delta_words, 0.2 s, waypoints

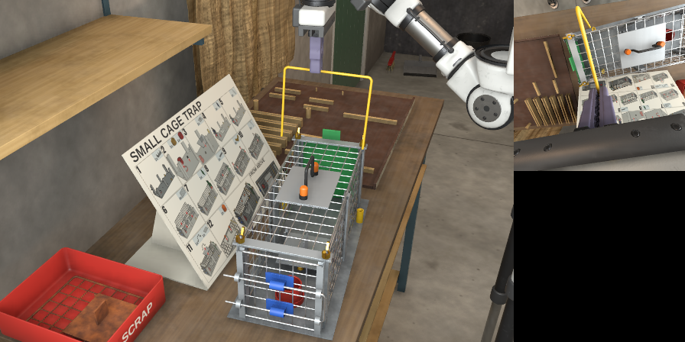R 107 378 1036, 0 100 0, -30 0 -95, 3. Base. Camera 732, -1 51 86, 100 2 0

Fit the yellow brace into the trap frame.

R down 8 near 3 tipaway 0 close 3 B500500500
